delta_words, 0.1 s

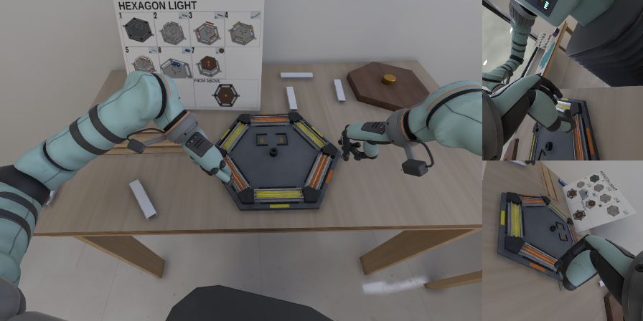R 222 399 295, 1 100 0, -70 0 72, 0, tips 18 37 67, 15 40 105, 5 37 62. L -58 399 244, 20 98 1, -77 15 62, 16, tips 14 -19 91, 14 -59 91, 6 -37 62. Base. Head 12 46. Camera 495, -2 81 59, 100 3 0

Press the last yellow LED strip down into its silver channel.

R left 18 down 1 near 6 ccw 2 tipleft 1t501501500i500500500m500499500 L left 21 up 1 away 1 tipnear 1 ccw 7 tipleft 1t500500500i500500500m500500499 B500500500
